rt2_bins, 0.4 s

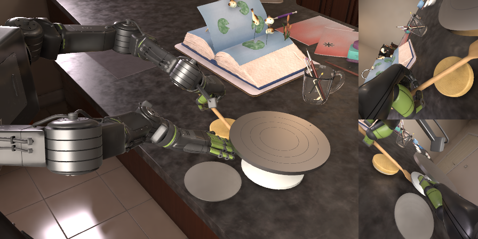R 530 133 48, 19 10 -98, 88 43 22, 27, tips 55 104 74, 26 141 100, 5 151 106, -18 144 99, -40 121 88. L 522 379 67, -15 31 -94, -69 -71 -13, 0, tips 18 -36 106, 19 -56 107, 7 -45 62, -10 -43 56, -22 -41 51. Camera 644 -732 794, -16 81 -57, 98 18 -1

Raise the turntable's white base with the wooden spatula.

0 107 119 104 126 127 127 183 128 128 128 128 128 128 128 128 128 128 128 127 128 128 128 127 128 126 126 125 128 255 128 128 128 128 128 128 128 128 128 128 128 128 128 128 128
